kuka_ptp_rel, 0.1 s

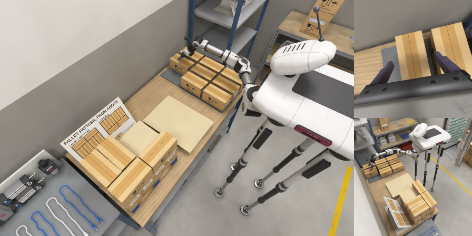R joints 59 88 -80 69 -103 65 12, 939 -278 1021, 57 -3 -82, -4 -100 1, 107. Torso joints 684. Base. Camera 170 827 2081, 34 -45 -83, -80 -60 0

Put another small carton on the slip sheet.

PTP_REL {A1 -0.03, A2 -0.01, A3 -0.01, A4 -0.07, A5 0.01, A6 -0.01, A7 -0.04}
